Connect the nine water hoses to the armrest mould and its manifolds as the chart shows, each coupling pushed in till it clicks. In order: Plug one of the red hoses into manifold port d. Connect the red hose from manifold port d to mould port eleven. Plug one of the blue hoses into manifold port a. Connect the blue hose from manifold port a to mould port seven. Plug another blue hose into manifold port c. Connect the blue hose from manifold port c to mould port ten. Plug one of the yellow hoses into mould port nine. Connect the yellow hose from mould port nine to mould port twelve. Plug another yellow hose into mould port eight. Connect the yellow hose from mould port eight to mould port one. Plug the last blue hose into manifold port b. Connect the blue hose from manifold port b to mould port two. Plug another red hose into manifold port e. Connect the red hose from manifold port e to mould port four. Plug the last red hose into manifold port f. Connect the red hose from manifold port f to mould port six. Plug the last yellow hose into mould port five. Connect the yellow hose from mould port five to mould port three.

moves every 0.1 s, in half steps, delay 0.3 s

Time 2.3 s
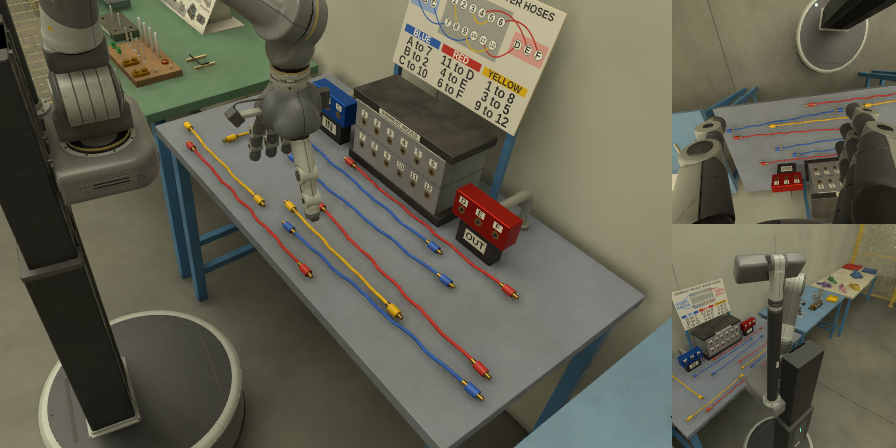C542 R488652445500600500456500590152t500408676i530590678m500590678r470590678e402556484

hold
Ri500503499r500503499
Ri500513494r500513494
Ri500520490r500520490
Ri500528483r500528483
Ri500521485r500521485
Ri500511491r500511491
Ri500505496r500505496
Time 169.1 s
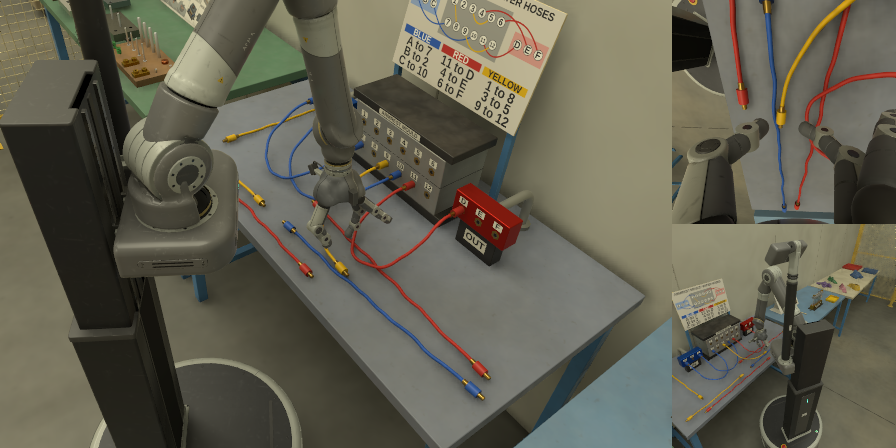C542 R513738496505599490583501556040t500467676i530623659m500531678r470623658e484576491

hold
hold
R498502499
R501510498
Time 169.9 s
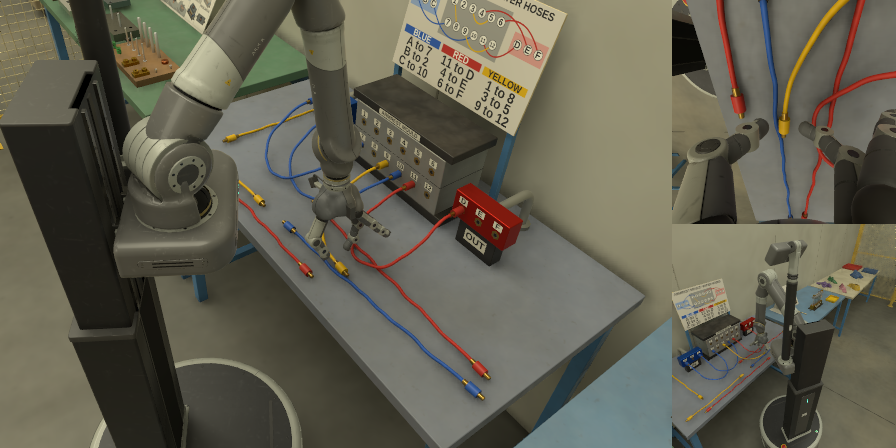C542 R513744496505599490584501555040t500467676i530623659m500531678r470623658e487580495

R502524501
R502516501
R500510500
hold
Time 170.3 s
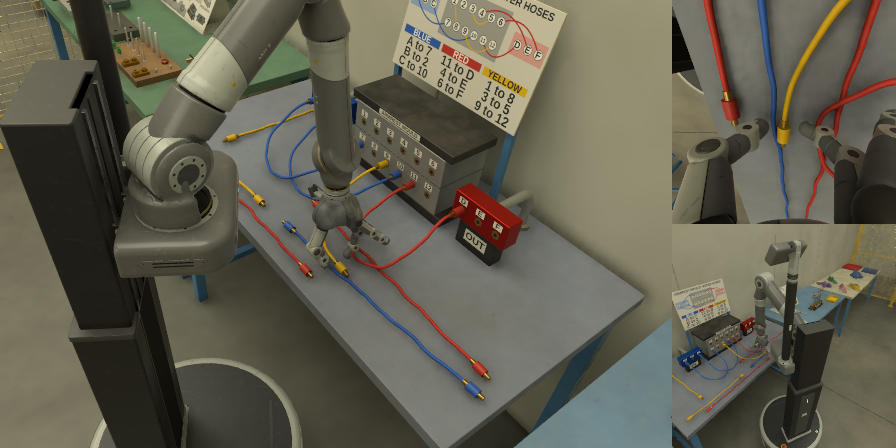C542 R513751495505599490583501556040t500467676i530623659m500531678r470623658e491586499

hold
R498502499499500502500t500504500i500502498m500496500
R499504497498500503500
R499504497496500507500t500504500
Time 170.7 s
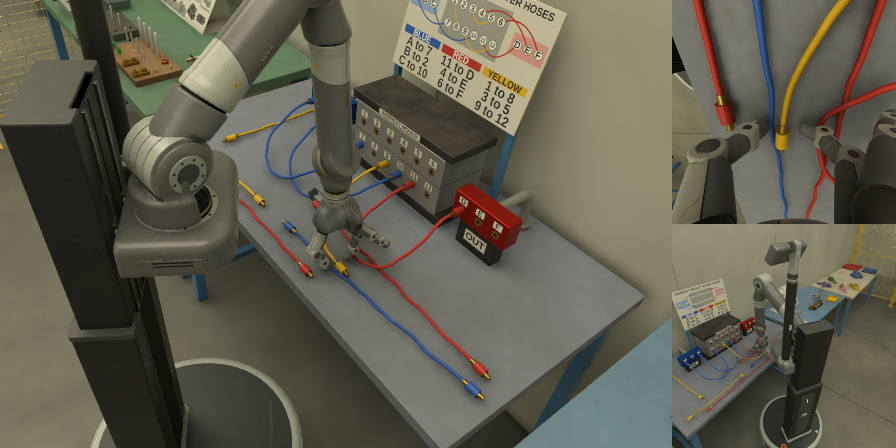C542 R513752495506599491583500556040t500467676i530623659m500530678r470623658e491587500

R498504499495500508500t500504500m500496500
R498506499495500508500t500504500
R497508498495500508500t500504501m500496501
Rt500504500
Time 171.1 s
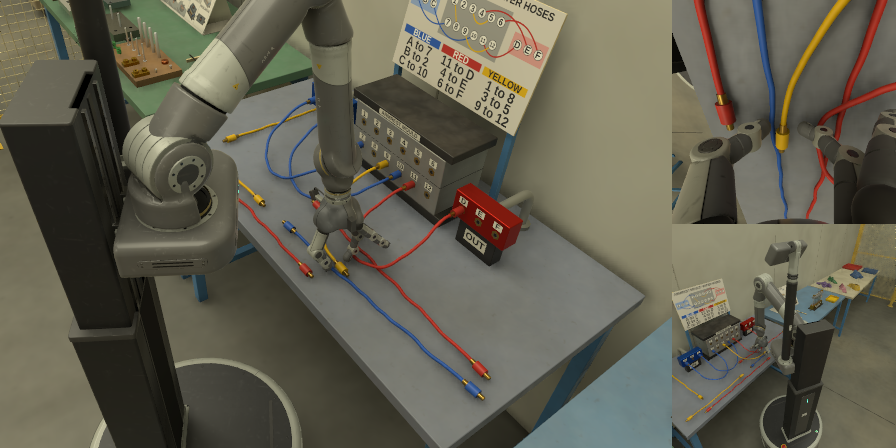C542 R513752495503599489583503556035t500471675i530622659m500529678r470623658e493587498

Rt500505500m500497501
R495508497t500505500m500497501
Rt500505500m500497501
Rt500505500m500497501
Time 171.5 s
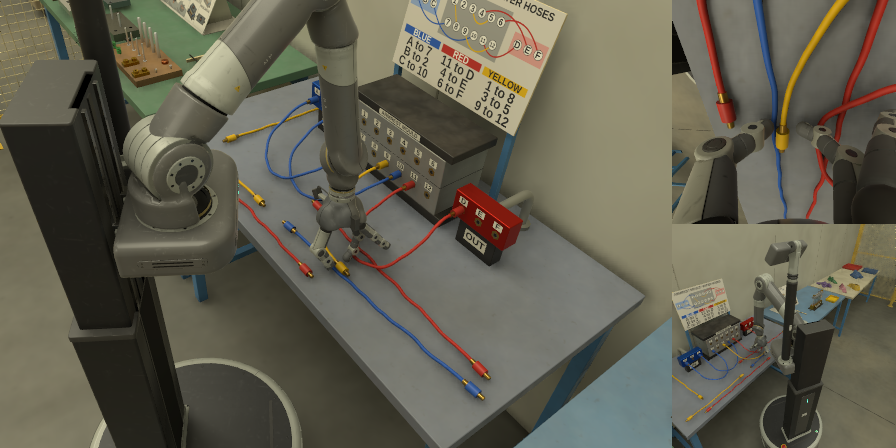C542 R514752496501599487583507556028t500475676i530622659m500526677r470623658e494587497

Rt500505500m500497501
Rt500505500m500497501
Rt500505500m500497501
Rt500505500m500502501
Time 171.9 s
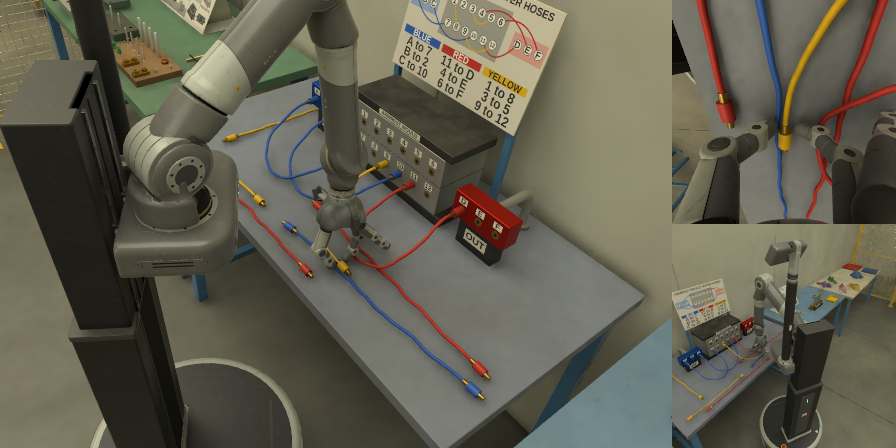C542 R514752496500599487583507556021t500480676i530622659m500524677r470623658e494587497

Rt500505500
Rt500506500
Rt500506500
Rt500506499m500502501
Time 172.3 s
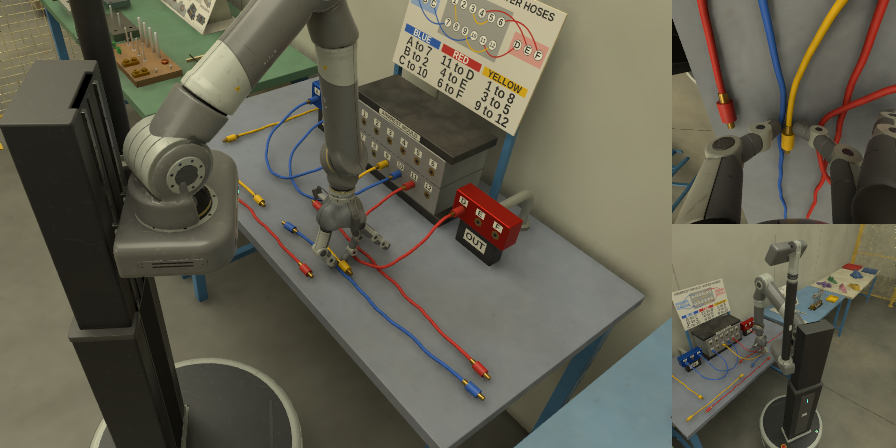C542 R513752496500599487583507556015t500485676i530622659m500523677r470623658e494587497

Rt500503499m500500501
Rt500513494i500500499m500483495r500499501
Rt500522488i500497503m500468487r500495504
Rt500527484i500493505m500460480r500492507
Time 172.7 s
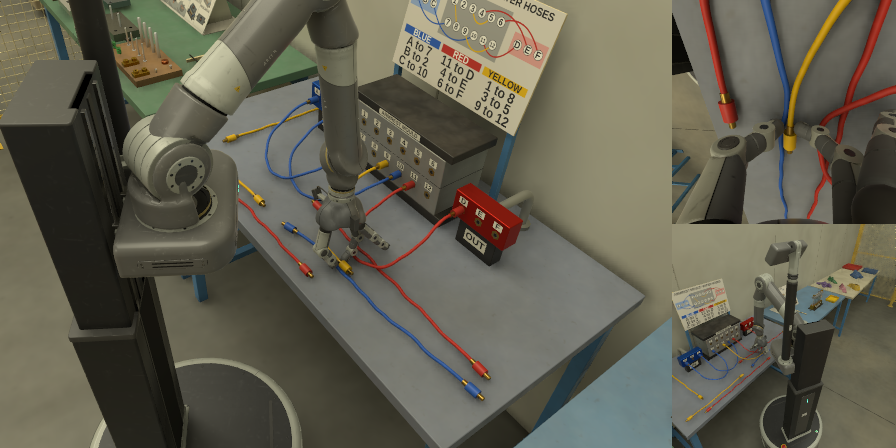C542 R513752495500599487583508556012t500489677i530622659m500524677r470623658e494587497

Rt500526485i500493505m500464482r500492507
Ri500492506r500492506
Ri500492505r500493505
Ri500492505r500495503
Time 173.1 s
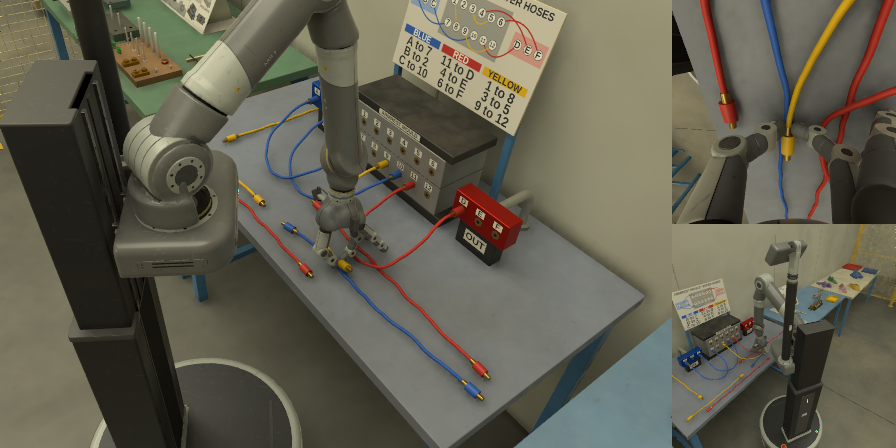C542 R513753495499599486583508556004t500492675i530616664m500519675r470618663e494588497

hold
Ri500492505
hold
hold
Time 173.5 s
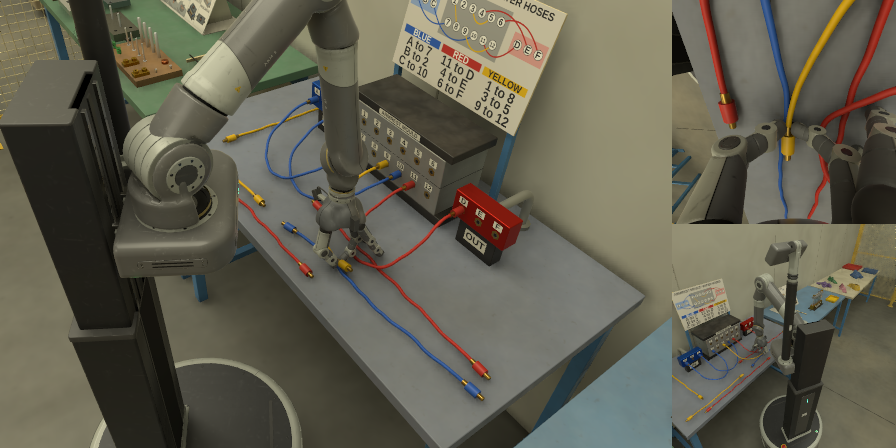C542 R513753495500599487583508556004t500492675i530609669m500519675r470605672e494587497

hold
R498486499503500495500
R498464499508498488500
R504436505507494490500t500524487i500496502m500468485r500505497
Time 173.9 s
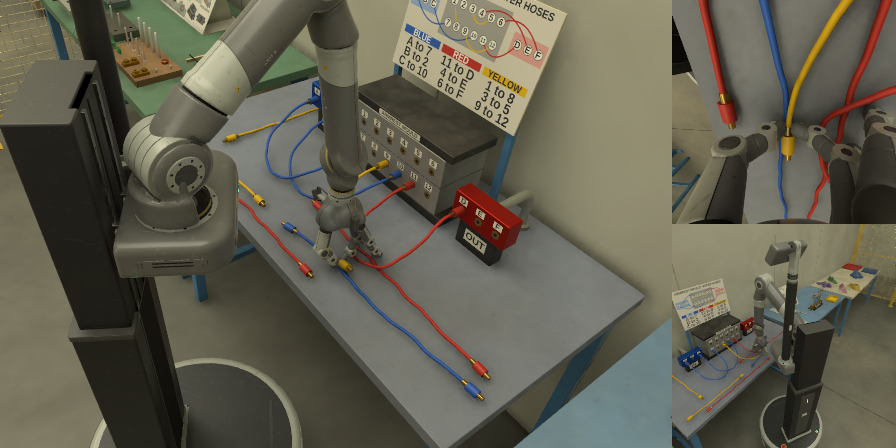C542 R513753495500599487583507556004t500492675i530607670m500519675r470602674e494587497

R512418510502488497500t500519491i500496502m500475490r500504498
R527422520501476498500t500513494i500495502m500483494r500503498
R537434527501468498500t500516492m500479492r500502499
R540448531500464500500t500519490i500497501m500475489
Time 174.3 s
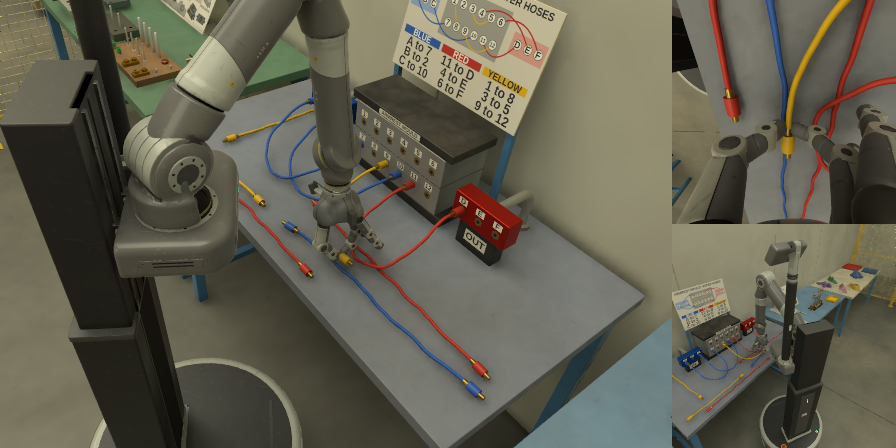C542 R514742496507599492581499559004t500492675i530601674m500519675r470604673e485576491

R537460531500464500500t500522489i500497501m500471487r500500499
R530470531503464499500t500524486m500467484r500501500
R525476531504464498500t500526485m500464482r500499500
R517482528504464498500r500495502
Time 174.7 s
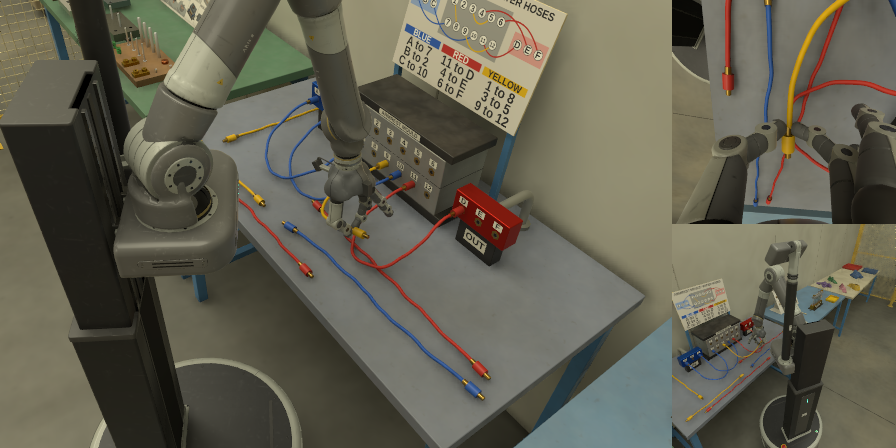C542 R522729502509599494564498577005t500491675i530596676m500519676r470606671e482570482

R515488529504464498500r500495503
R514492526504464498500r500494503
R514494526504464498500r500495502
R518496524503464499500
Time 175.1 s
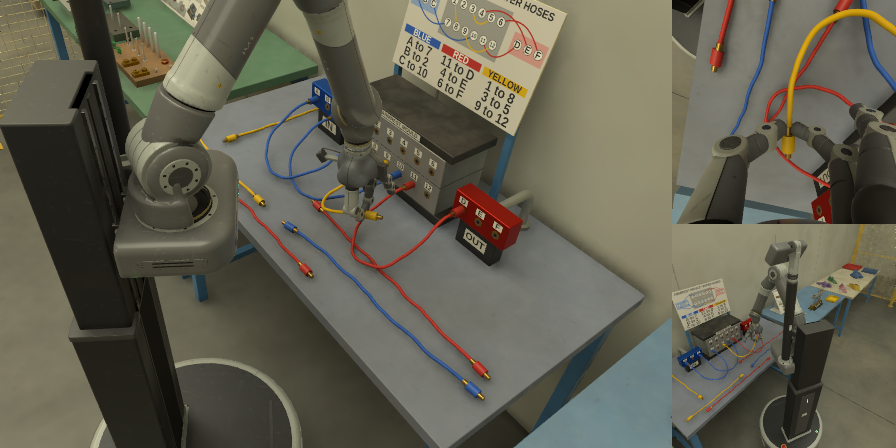C542 R527724509512599500541496591004t500492675i530594677m500519676r470602673e483569477

R519498522503464499500r500497501
R523498520506464499500
R527498517506464499500
R528502516504464501500
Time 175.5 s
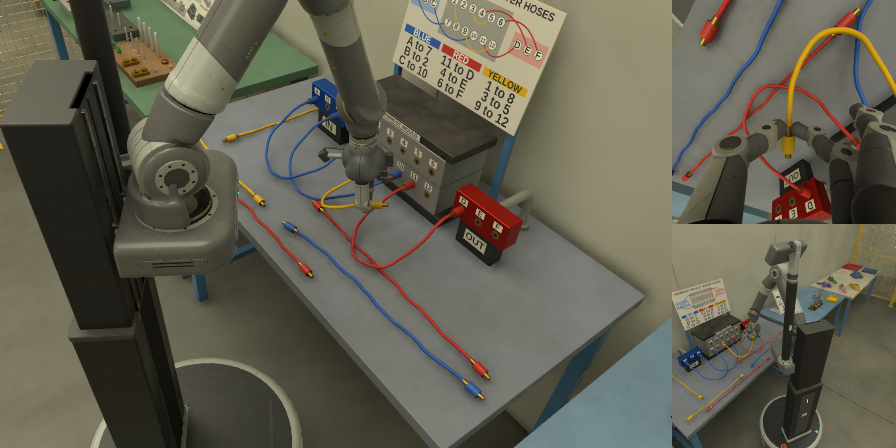C542 R530723515512599505513494599004t500492675i530594677m500519676r470597675e487570474

R530506517504464501500
R531508518504464501500
R533510519504464501500
R533516519504464501500
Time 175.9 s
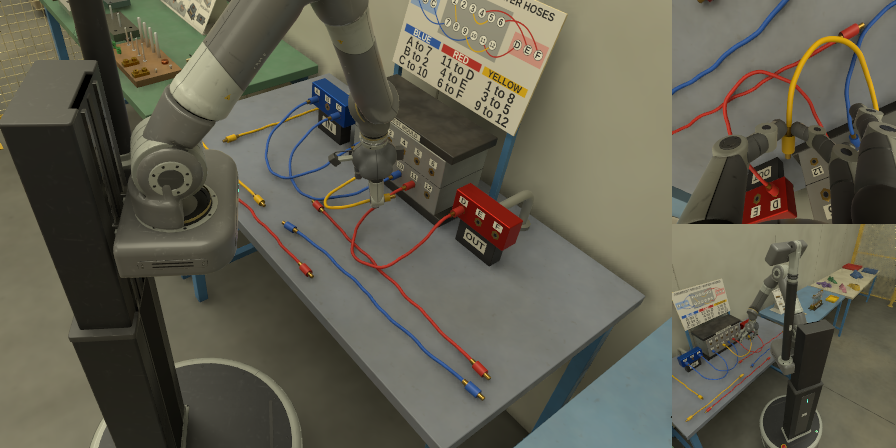C542 R536723519510599511485490598004t500492675i530594677m500519676r470596676e494574467

R535524520503464502500
R540530523503466502500
R545534529504468501500
R548536533503478499500
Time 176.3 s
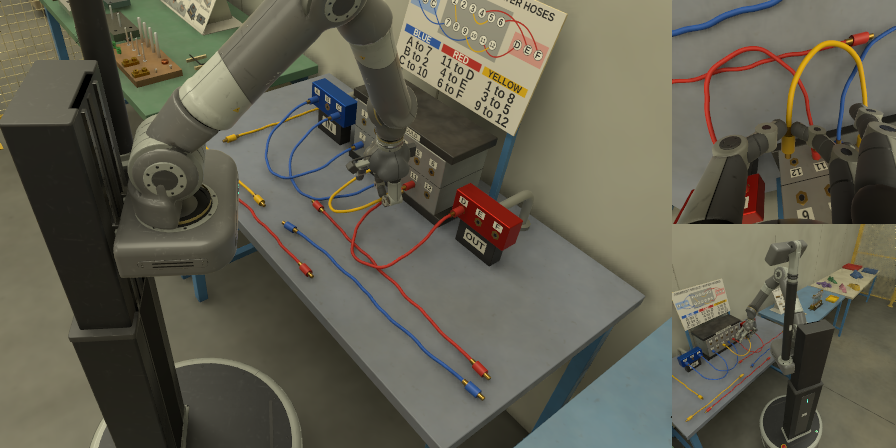C542 R543726523505599516459488590004t500492675i530594677m500519676r470596676e505582462

R544534531503488499500
R531524525
R519514515t500524486m500467484r500498501
R508504505t500525486m500466483
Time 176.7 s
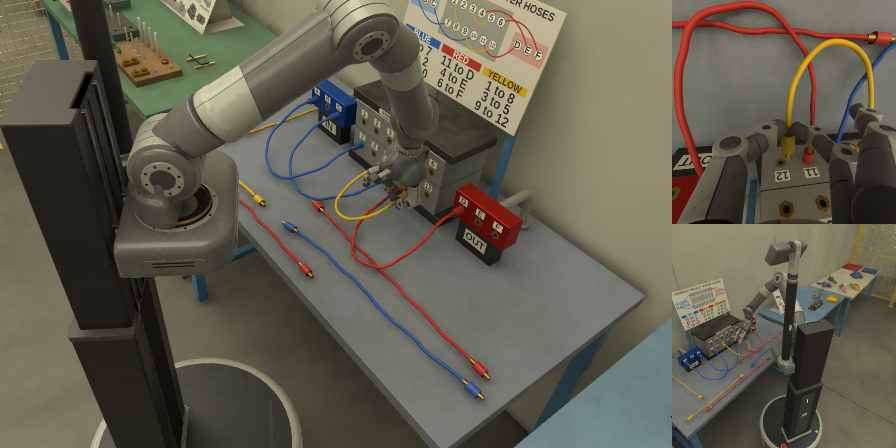C542 R553734530501598518441486580004t500492675i530594677m500519676r470596676e515595462

Rt500521489i500498501m500472488r500497501
Rt500515493i500496502m500480493r500495502
Rt500512494i500497501m500485495r500497501
Ri500499500r500500501
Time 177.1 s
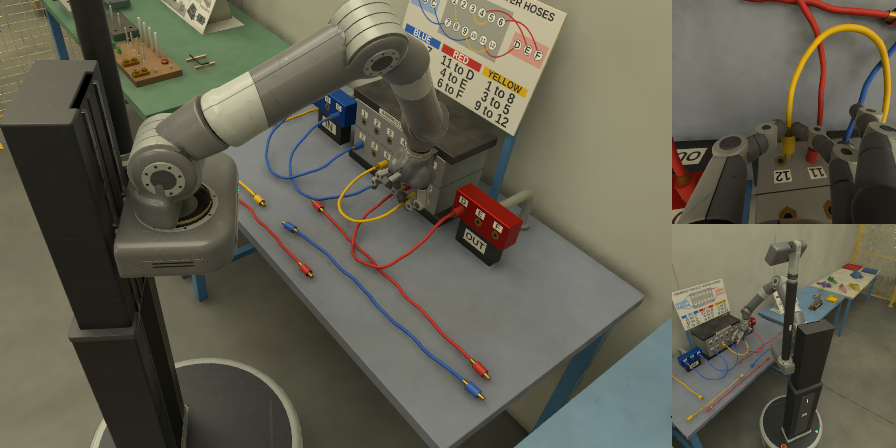C542 R557737533501598519440485579004t500492675i530594677m500519676r470594676e517598463

Ri500502499r500502499
R500500500497500501500
R503500499494500506500
R504500498491502511500
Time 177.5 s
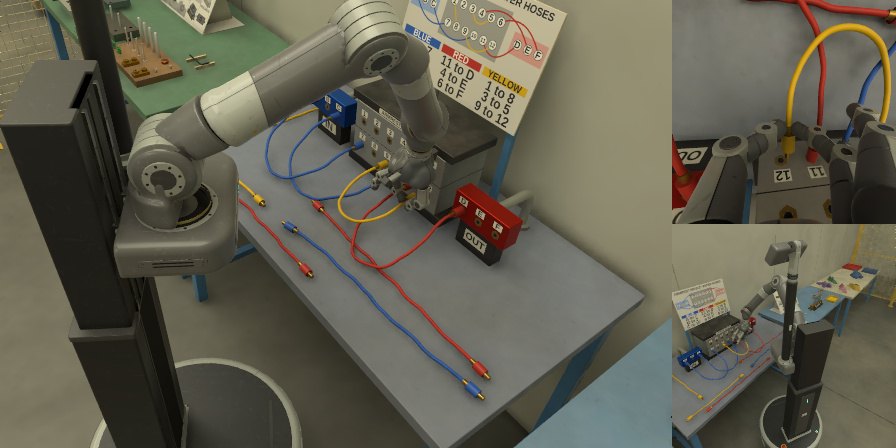C542 R557736533501598519440485579005t500491676i530591678m500519676r470592678e517598463

R507500497488504514500
R507502497486504517500
R506500499488504514500
R504500498493502510500t500514493i500502499m500482493r500501500
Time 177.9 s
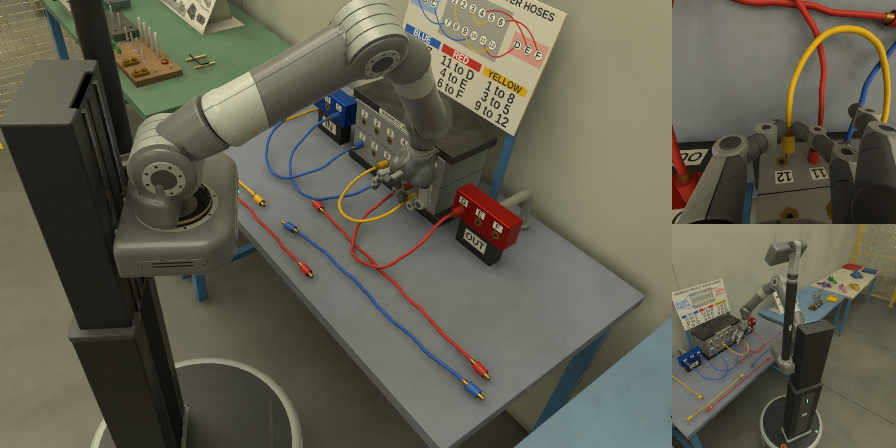C542 R557736532496599514442486580005t500491676i530593677m500519676r470593677e518600465

Rt500513494m500484494
R500500500
hold
hold
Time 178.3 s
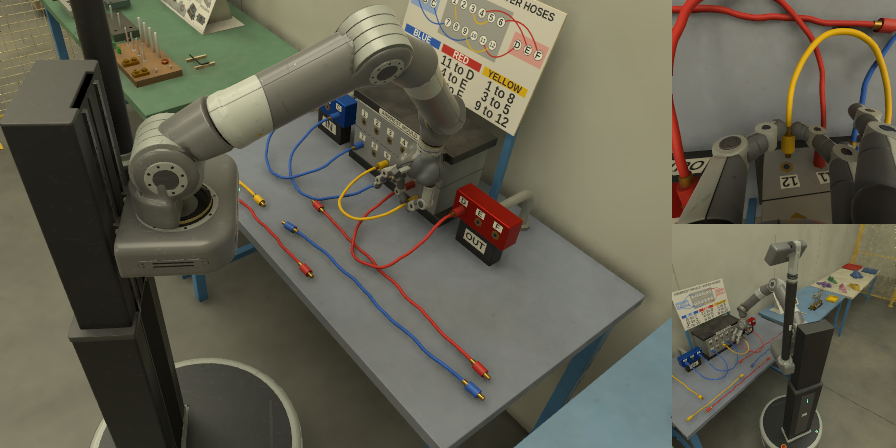C542 R558736532487599507445486582005t500491676i530594677m500519676r470594677e520604467

hold
hold
R503500502
R508500505
R510500507
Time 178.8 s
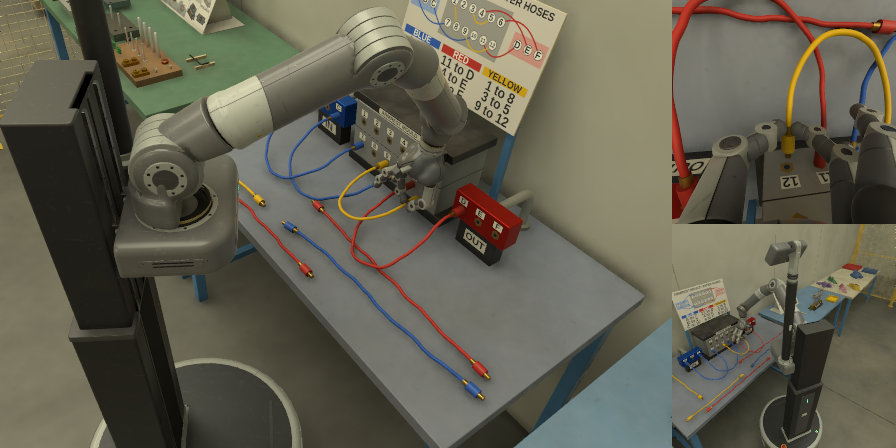C542 R558737532487599507445486582005t500491676i530595676m500519676r470594677e520605467

R507500507
R507500507500502500500
R510500507
R508500505
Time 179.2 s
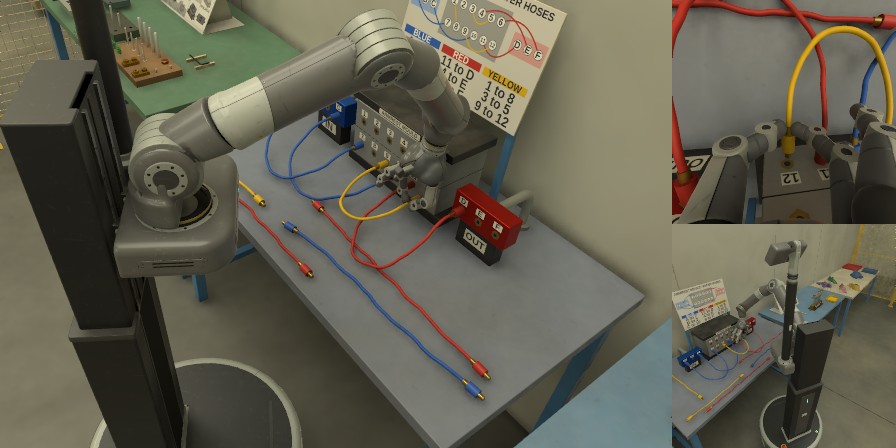C542 R560737533486599507445486582005t500491676i530595676m500519676r470594677e521606468

R510498507m500483494
R510498507503498495500t500516492m500479492
R512498508508496488500t500519490m500475489
R508496505510494485500t500521489m500471487
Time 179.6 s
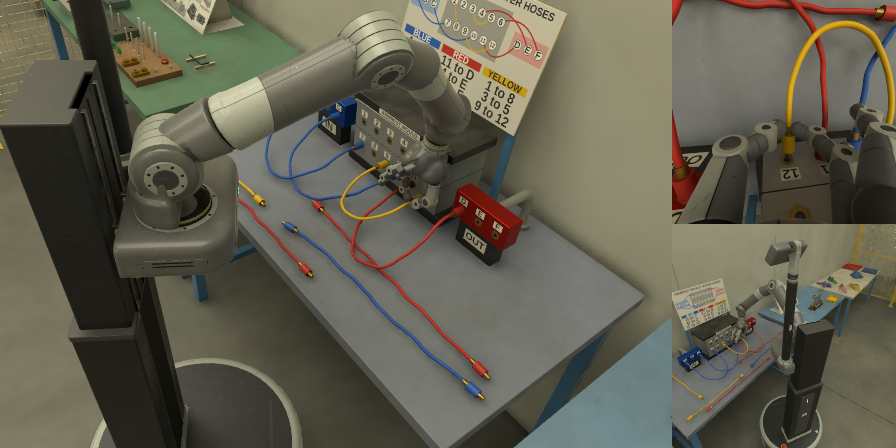C542 R561737534488599508446486583005t500491676i530595676m500519676r470594677e521607469

R506498506512494482500t500519490i500499500m500474489
R506498509515494481500t500521489m500471487
R510496511514496483500t500524487m500467484
R511496509510498488500t500527485i500501500m500464481
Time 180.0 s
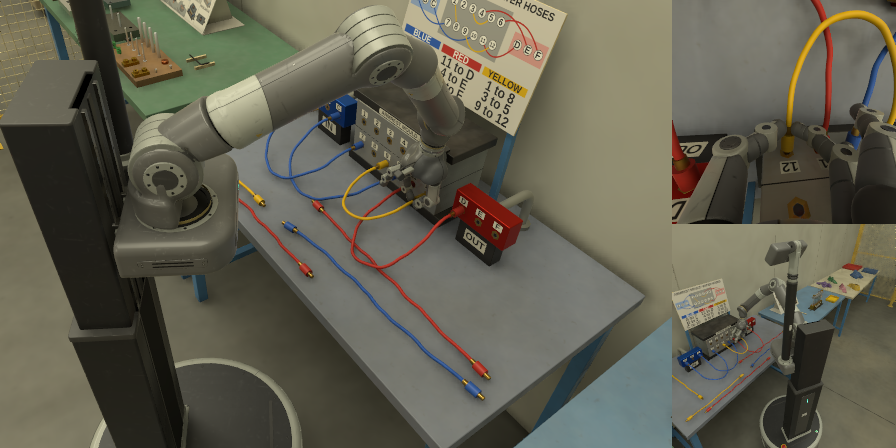C542 R563737535499599516441487580004t500492676i530594676m500519676r470594677e519602466

R514496511m500463481
R516496515502498497500
R520496518
R523494520
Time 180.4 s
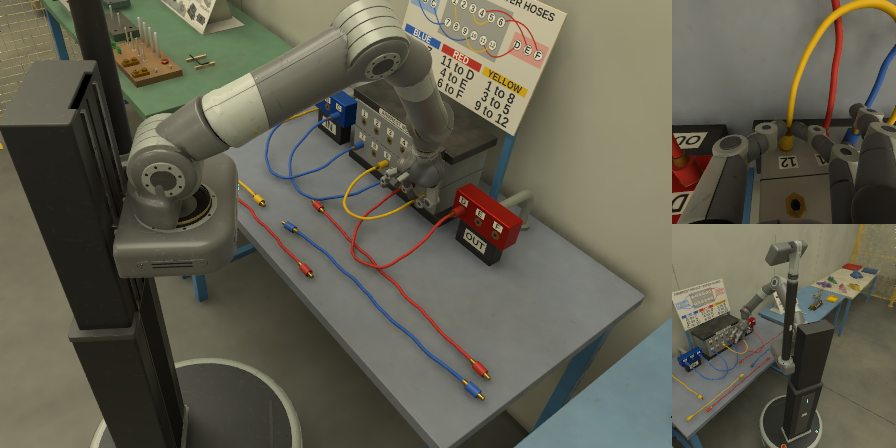C542 R564737536507597522439486578004t500492675i530595676m500519676r470594677e518600464

R520496518
R522498521
R503502502500500500500
hold
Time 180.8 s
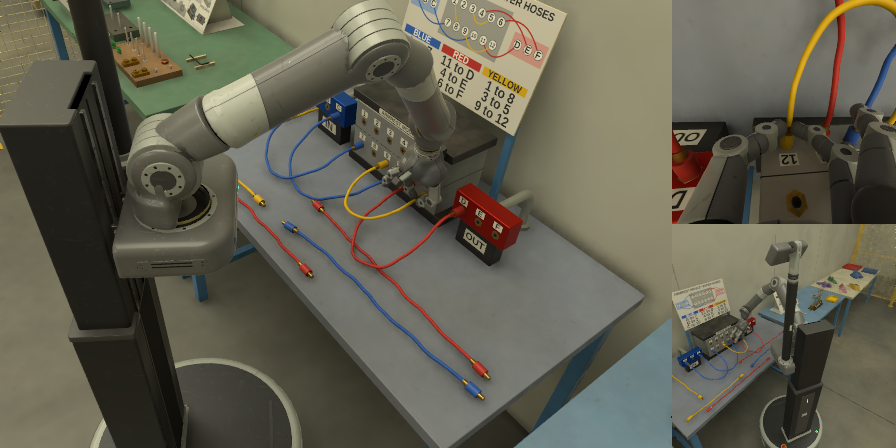C542 R565737536506597522439487578004t500492675i530595676m500519676r470594677e519601465

hold
hold
R504502505
hold
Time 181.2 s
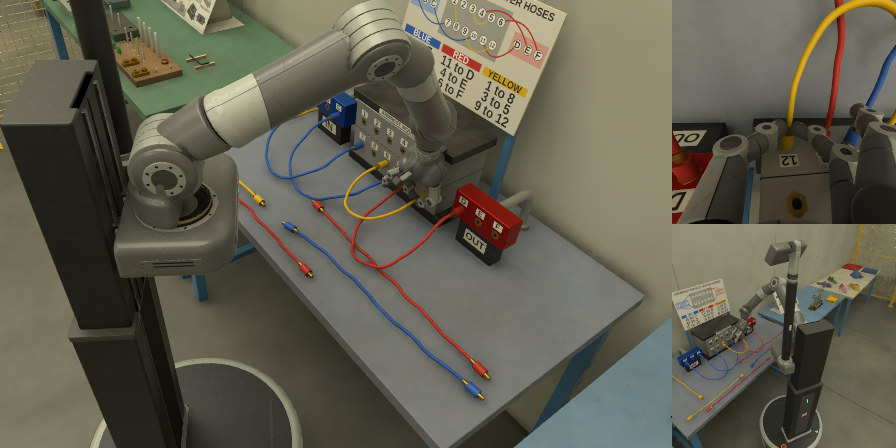C542 R565737536505598521439487578004t500492675i530595676m500519676r470594677e519601465

hold
R502500504
R497500501
hold
R498502499
hold
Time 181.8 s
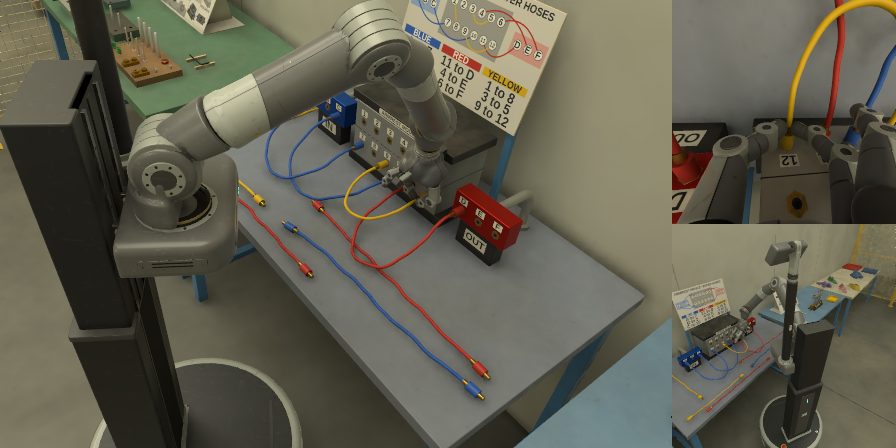C542 R565737536506598521439487578004t500492675i530595676m500519676r470594677e519600464

hold
R497500498t500526485m500464481r500501499
R496498499t500514491i500509496m500474489r500509495
R496498499t500495498i500520489m500492498r500517491
R494494498t500482500i500522486m500505501r500523486
R493486493t500482500i500520486m500507502r500519487
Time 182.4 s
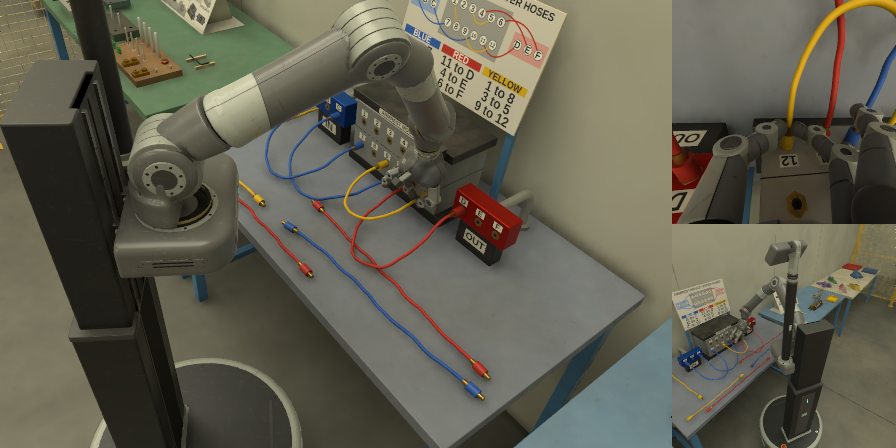C542 R565737536506597522439487578004t500492675i530595676m500519676r470595676e518600464

R489476488500502500500t500484501i500513490m500509503r500514489
R474454488500510500500t500493500m500504501r500508493
R454434489497518501500t500498500i500502498
R433430500496524499500t500501500
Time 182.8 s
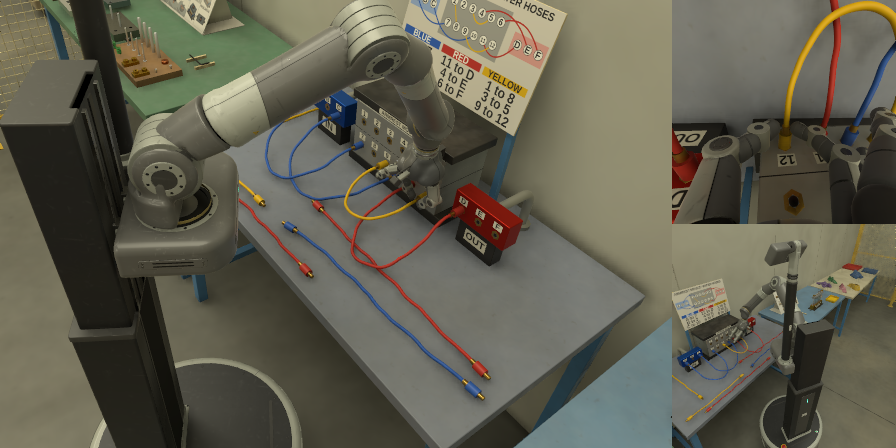C542 R563735535506597521439487578023t500477675i530621661m500522677r470618662e517597463

R421440511496530499500
R414454518496534502500i500503497r500501500
R409468522496534502500
R410480520494534501500
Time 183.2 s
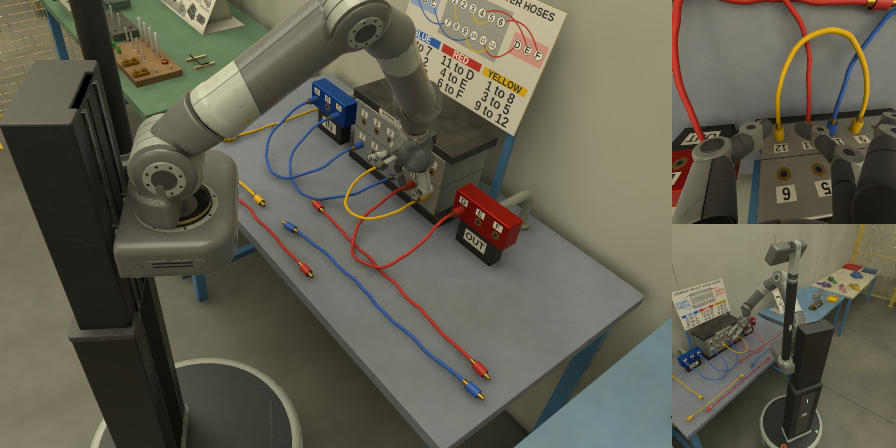C542 R552721534510598519451488587029t500473675i530622659m500525678r470624657e503581467

R412488521494536501500
R415496521496536502500
R416498519496534502500
R419500519496534502500
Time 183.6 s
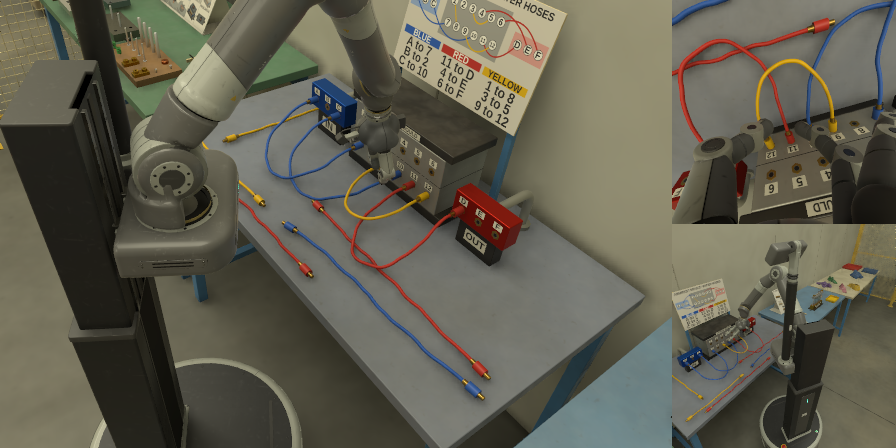C542 R533715539514598513476490597028t500473675i530622659m500525678r470625657e486571477

R419500519496536502500
R419500519496536502500
R420500520496534502500
R420502520495534504500
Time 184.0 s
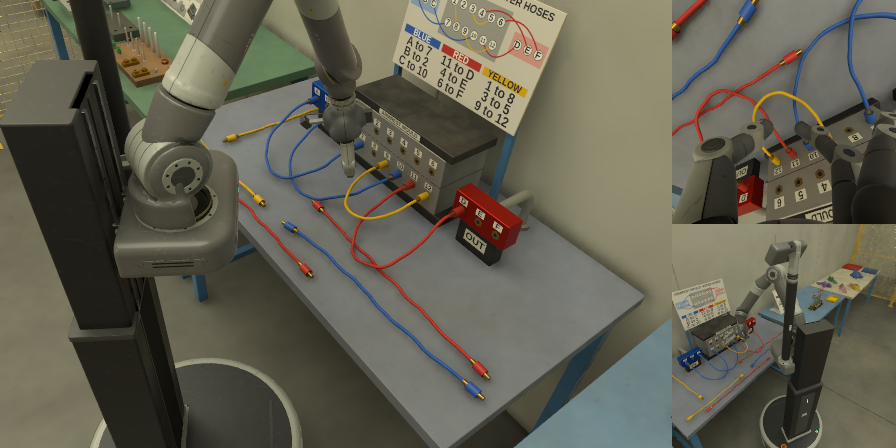C542 R514715543515599507503492600028t500473675i530622659m500525678r470625657e474568486

R420502520496536502500
R418504520498536503500
R416506519498534503500
R416514519498534503500
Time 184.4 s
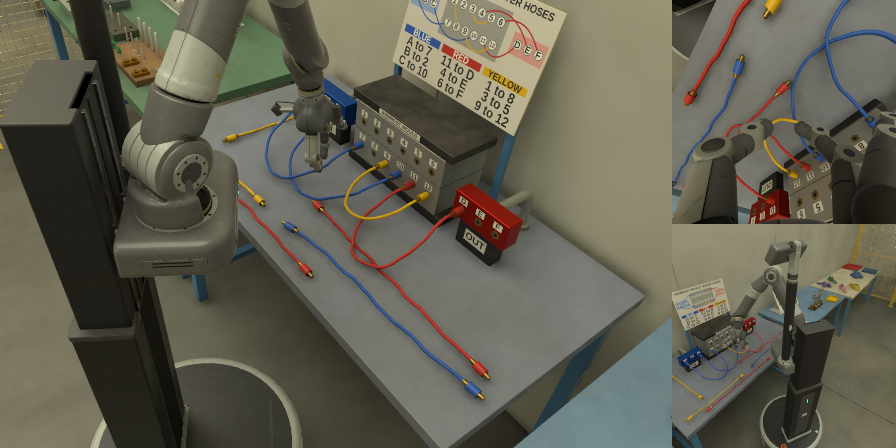C542 R497715547514599500531495595028t500473675i530622659m500525678r470625657e465567492

R416524519498534503500
R416540519497534505500
R421554518499534504500
R430568516499532504500
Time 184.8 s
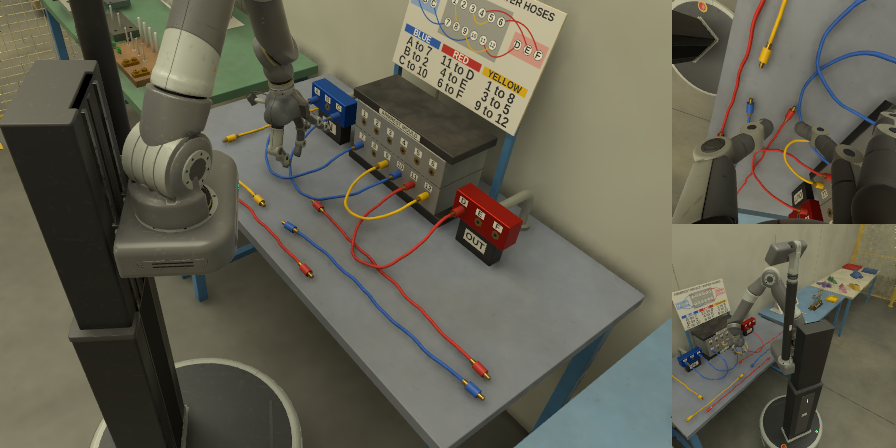C542 R478717551512599495555498583028t500473675i530622659m500525678r470625657e458569500

R439574513499526504500
R460570510501518503500
R480560506502510501500
R492542502
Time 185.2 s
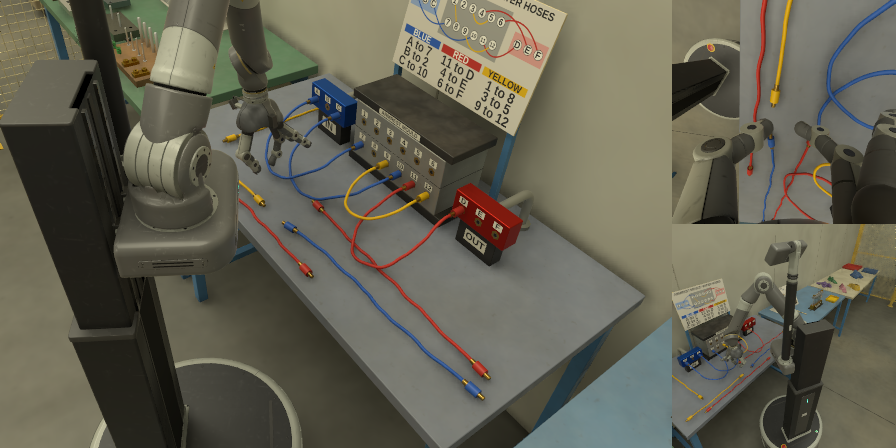C542 R461730555507599491574501567028t500473675i530622659m500525678r470625657e453578513

R498526499
hold
hold
R500500500
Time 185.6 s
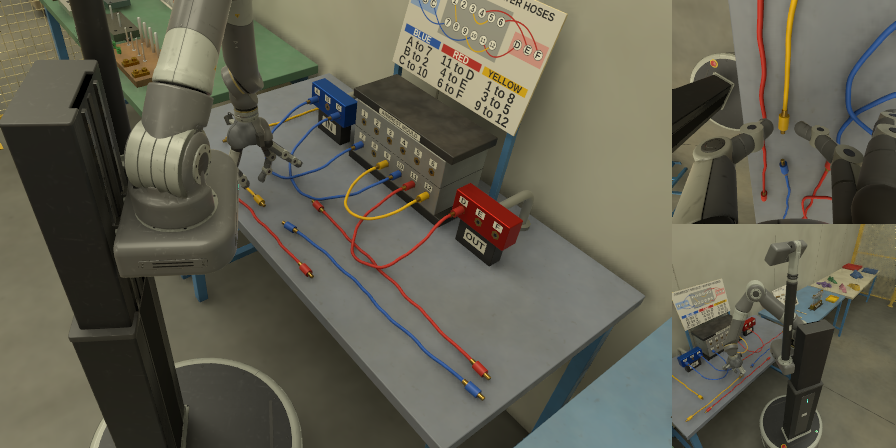C542 R457742556506599490579501562028t500473675i530622659m500525678r470625657e452584521

hold
hold
hold
R501508498500502500500t500503500i500502498m500497500
